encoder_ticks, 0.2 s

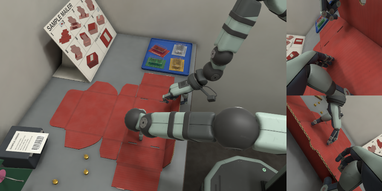R joints 128 -7 19 118 13 35 3, 502 -70 817, 14 3 -99, 96 22 14, 28, tips 13 12 90, 13 68 91, 5 37 62, -8 34 56. L joints 97 5 27 51 -13 -40 -74, 610 41 779, 0 0 -100, -19 98 0, 81, tips 13 10 103, 18 -89 104, 4 -88 106, -11 -90 102. Torso joints 669. Base. Camera 508 538 1504, 13 -67 -73, -98 -21 2
3505,1970,2262,3392,2191,2446,2077,28,13,12,90,13,68,91,5,37,62,-8,34,56,3149,2109,2353,2628,1904,1588,1211,81,13,10,103,18,-89,104,4,-88,106,-11,-90,102,669,0,0,2048

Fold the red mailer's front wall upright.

3505,1969,2262,3392,2191,2447,2077,28,13,11,90,13,67,91,5,37,62,-8,34,56,3123,2100,2357,2583,1904,1570,1210,81,13,10,103,18,-89,104,3,-90,106,-11,-90,102,669,0,0,2048
